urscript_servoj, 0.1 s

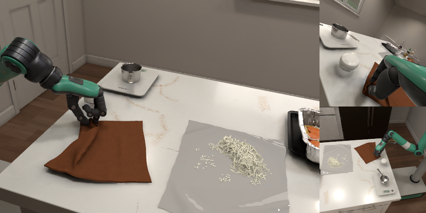R joints 22 -3 124 32 -89 -41, 533 -40 27, 12 6 -99, 87 47 13, 0, tips 22 42 153, 25 70 156, 9 55 93. Camera 904 -684 544, -21 82 -53, 96 29 7
servoj([0.3821, -0.0582, 2.1663, 0.5671, -1.5447, -0.7212])
rq_move(255)
set_thumb([0.022, 0.042, 0.153])
set_index([0.025, 0.070, 0.156])
set_middle([0.009, 0.055, 0.093])

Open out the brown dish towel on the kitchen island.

servoj([0.4352, -0.1098, 2.1736, 0.6571, -1.4708, -0.7883])
set_thumb([0.022, 0.044, 0.153])
set_index([0.026, 0.063, 0.155])
